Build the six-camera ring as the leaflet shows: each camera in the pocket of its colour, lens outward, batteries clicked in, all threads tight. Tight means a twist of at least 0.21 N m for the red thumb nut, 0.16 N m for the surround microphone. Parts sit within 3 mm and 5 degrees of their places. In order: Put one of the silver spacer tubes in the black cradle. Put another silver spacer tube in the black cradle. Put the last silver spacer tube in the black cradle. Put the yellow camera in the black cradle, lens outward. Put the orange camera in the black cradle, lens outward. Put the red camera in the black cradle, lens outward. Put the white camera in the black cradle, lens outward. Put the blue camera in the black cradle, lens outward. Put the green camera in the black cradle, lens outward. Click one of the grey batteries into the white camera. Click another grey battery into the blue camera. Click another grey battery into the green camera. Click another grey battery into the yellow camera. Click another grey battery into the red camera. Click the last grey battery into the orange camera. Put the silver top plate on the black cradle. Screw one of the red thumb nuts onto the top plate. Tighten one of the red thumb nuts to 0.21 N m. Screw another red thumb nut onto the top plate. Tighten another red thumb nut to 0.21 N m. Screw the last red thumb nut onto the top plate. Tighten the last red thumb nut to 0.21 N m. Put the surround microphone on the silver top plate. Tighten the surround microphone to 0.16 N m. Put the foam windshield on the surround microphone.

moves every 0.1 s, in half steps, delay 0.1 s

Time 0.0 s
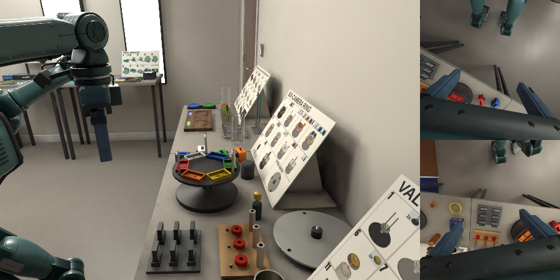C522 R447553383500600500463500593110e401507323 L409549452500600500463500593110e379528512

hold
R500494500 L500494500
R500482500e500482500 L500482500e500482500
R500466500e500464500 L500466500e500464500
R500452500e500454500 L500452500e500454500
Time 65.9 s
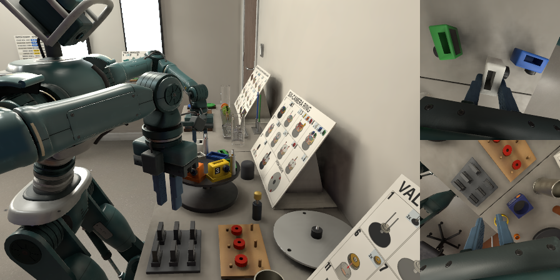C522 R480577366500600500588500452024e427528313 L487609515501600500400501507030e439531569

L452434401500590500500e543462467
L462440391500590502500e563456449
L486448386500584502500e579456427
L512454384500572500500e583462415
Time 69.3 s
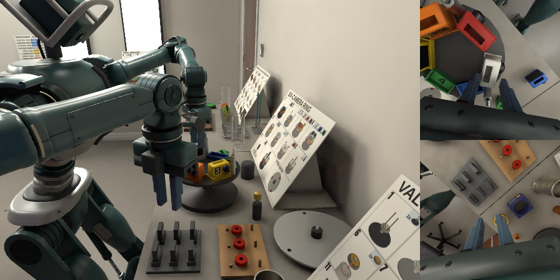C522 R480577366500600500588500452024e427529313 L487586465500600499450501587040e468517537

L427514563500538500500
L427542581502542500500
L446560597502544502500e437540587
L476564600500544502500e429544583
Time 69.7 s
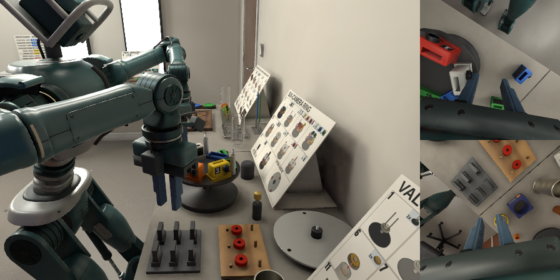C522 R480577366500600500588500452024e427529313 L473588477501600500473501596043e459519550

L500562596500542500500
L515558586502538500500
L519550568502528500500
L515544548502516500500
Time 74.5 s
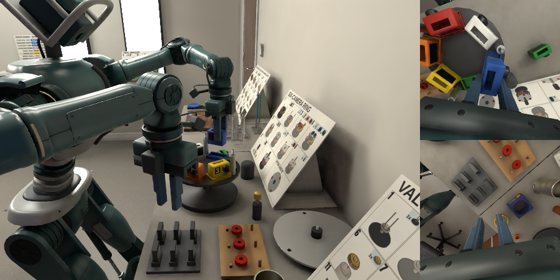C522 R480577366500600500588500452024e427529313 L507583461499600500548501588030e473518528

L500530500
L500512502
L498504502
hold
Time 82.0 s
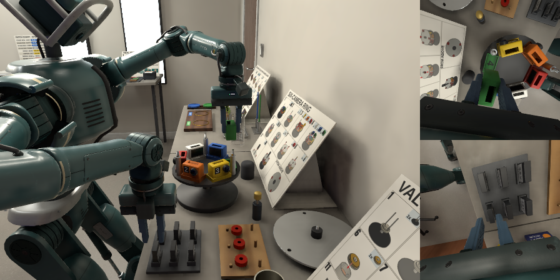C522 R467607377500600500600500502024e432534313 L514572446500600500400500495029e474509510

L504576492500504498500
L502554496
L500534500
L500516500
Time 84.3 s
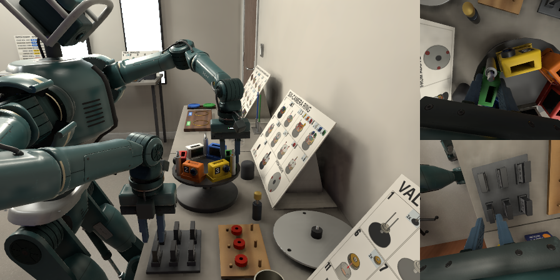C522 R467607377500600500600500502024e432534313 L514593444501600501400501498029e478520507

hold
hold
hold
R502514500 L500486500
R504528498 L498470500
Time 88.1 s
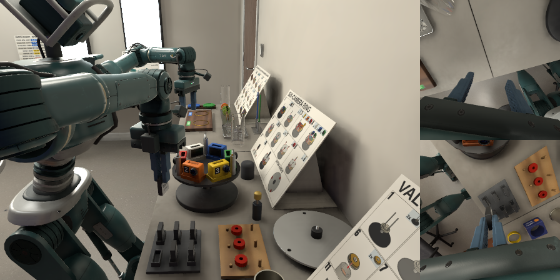C522 R472577397500600499594500466010e449516326 L477577527500600500451500413062e419526575

R532464625502540500500e570446613
R536476631502542498500
R536484637502542498500
R532490633502540500500
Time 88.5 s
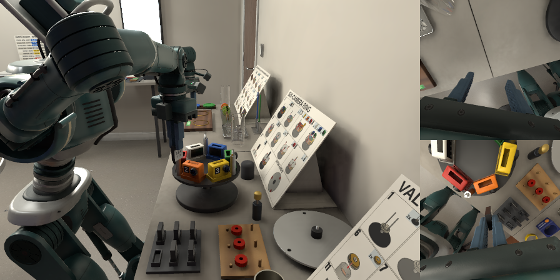C522 R478569423500600499580500440010e464504351 L477577527500600500451500413062e419526575

R530494627502540500500
R526500616502536498500
R524510604502532498500e514498606
R519528580502522498500
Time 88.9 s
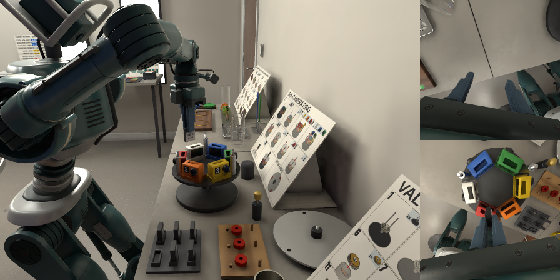C522 R484568450499600499560500420010e472501377 L477577527500600500451500413062e419526575

R513542554500512498500
R508540526 L500500500
R504528508
R502514500
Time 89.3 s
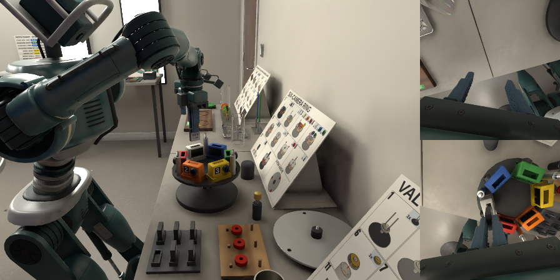C522 R487575462500600499551499414010e474504390 L477577527500600500451500413062e419526575

R500506498
hold
hold
R500508500
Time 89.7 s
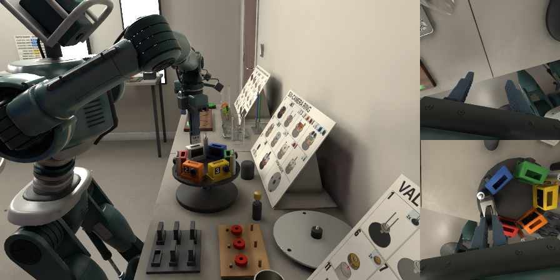C522 R487576462500600500551499414010e474504390 L477577527500600500451500413062e419526575

R498514500
R496518500
R498516498
R498514498
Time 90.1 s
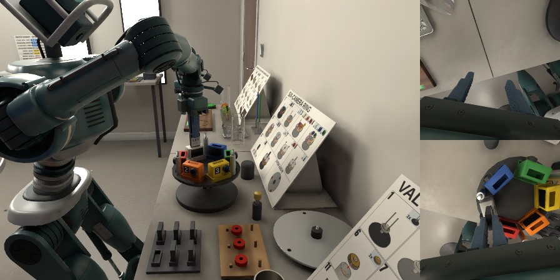C522 R486579462500600499551499414010e475505391 L477577527500600500451500413062e419526575

R500512498
R500508500
hold
hold
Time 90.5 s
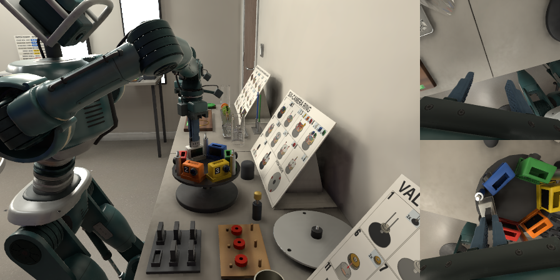C522 R486581462500600500551499414010e475506390 L477577527500600500451500413062e419526575

hold
R500512500
R502524500
R502530500
R502528500
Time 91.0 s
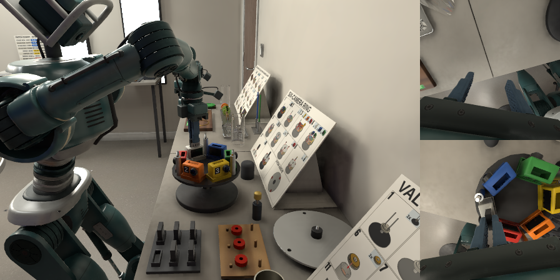C522 R486583462500600500552499414010e476507391 L477577527500600500451500413062e419526575

R500528500
R500524500
R500518500
hold
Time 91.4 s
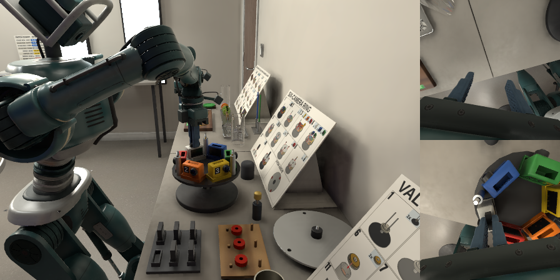C522 R486587462501600500551499414010e476509391 L477577527500600500451500413062e419526575

R500518500500500502500
hold
R500516500
R500510500
R500506500500500500514
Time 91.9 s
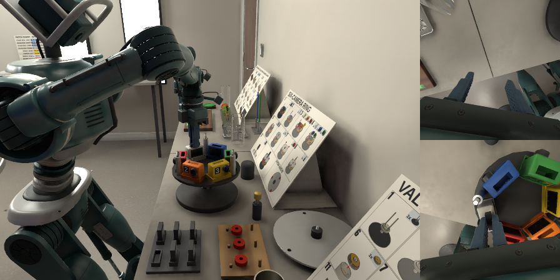C522 R486587462500600500551500414010e476509391 L477577527500600500451500413062e419526575

R500504500
hold
hold
hold
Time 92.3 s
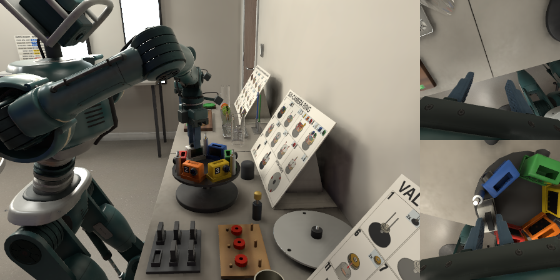C522 R486587462500600500552500414024e476509391 L477577527500600500451500413062e419526575

hold
R500488498
R500474494500498500500
R498458476500492500500
R497452452500482500500
R499464418500468500500
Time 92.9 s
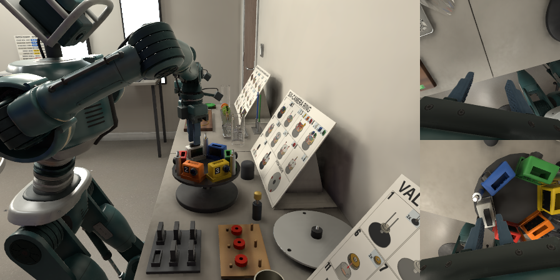C522 R486582460500600500554500416024e475507388 L477577528500600500451500413062e419526575

R504484392500454500500
R504502378500448502500e480508382
R502512372498446502500
R502520370498446500500
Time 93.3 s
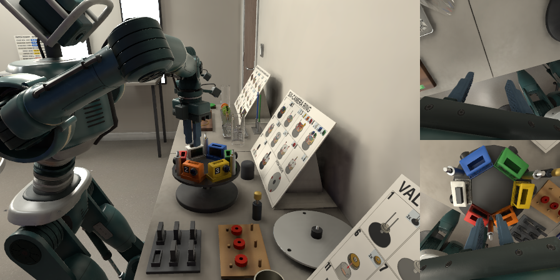C522 R487578440500600500576500435024e473506368 L477577527500600500451500413062e419526575

R504528372500446500500
R502540376500446500500
R500554382498446500500e448544405
R498568398498450500500
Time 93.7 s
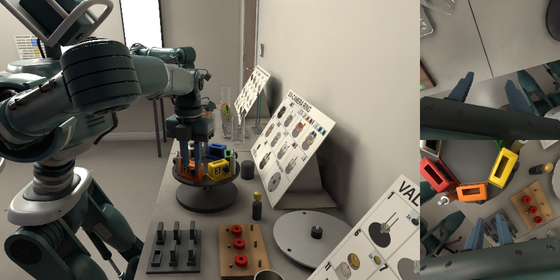C522 R487583413501600501595500468024e464514343 L477577527500600500451500413062e419526575

R501576420498456500500
R501580448498468502500
R500574472498482500500
R500554490
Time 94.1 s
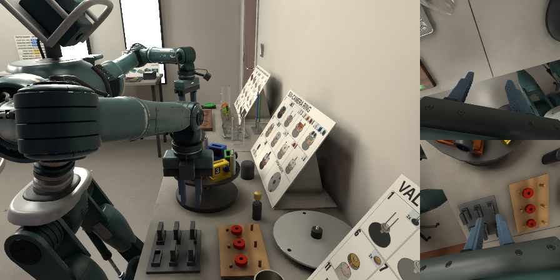C522 R487599396500600500600500499024e457523330 L477577527500600500451500413062e419526575

R500534496500498500500
hold
R500504500
hold
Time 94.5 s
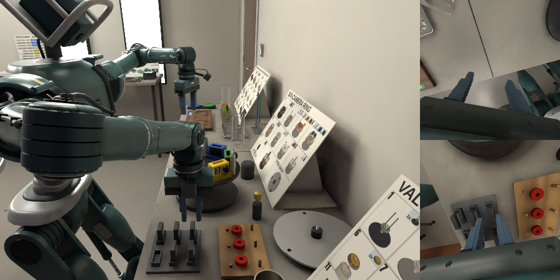C522 R487607394500600500600500502024e457527330 L477577527500600500451500413062e419526575

hold
R500514498
R500530498e506506504
R500536498
R500528498
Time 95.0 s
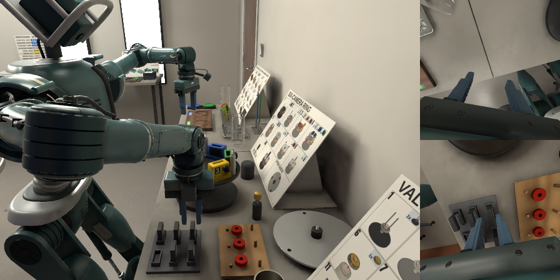C522 R487610394500600500600500502024e458528330 L477577527500600500451500413062e419526575

R498516498
hold
hold
R500500502500500500476
hold
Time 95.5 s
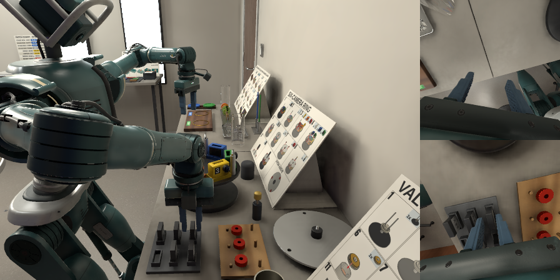C522 R487614394500600500600500502024e459529331 L477577527500600500451500413062e419526575

R500500500
hold
hold
hold
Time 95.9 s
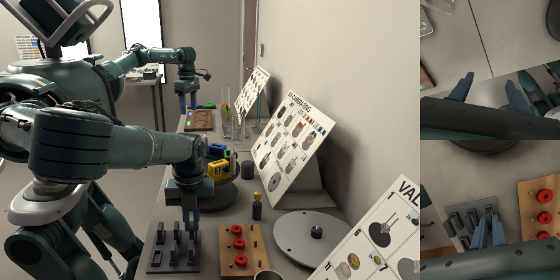C522 R487614394500600500600500502010e459529331 L477577527500600500451500413062e419526575

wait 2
R500488500
R502470502
R502442504500496500500
R502420508500488500500
R508398522500474500500
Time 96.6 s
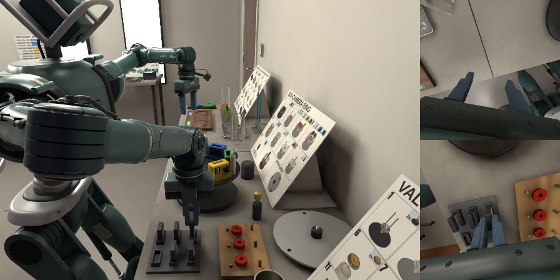C522 R487607394500600500600500503010e457527330 L477577527500600500451500413062e419526575

R513390540500462500500e510446526
R517398562500456500500
R521410580500452500500
R524430598500452500500
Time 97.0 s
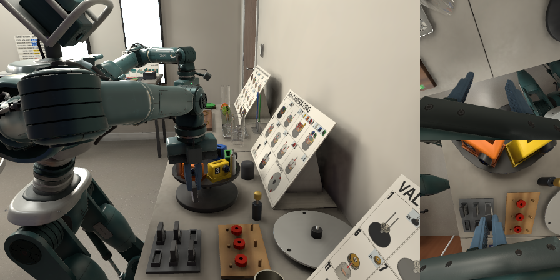C522 R489586402501600500596499527010e459517335 L477577527500600500451500413062e419526575

R528448610500454500500
R528464620500454500500e556480609
R530472623500454500500e548486613
R530480619502454500500e540494613
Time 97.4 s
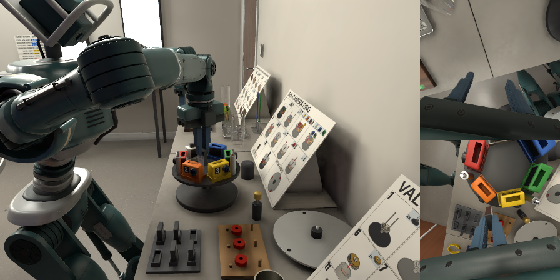C522 R495574424500600499582500558010e470511354 L477577527500600500451500413062e419526575

R530486617502454500500
R526496610502458498500
R524506600500464498500
R519518580500476498500
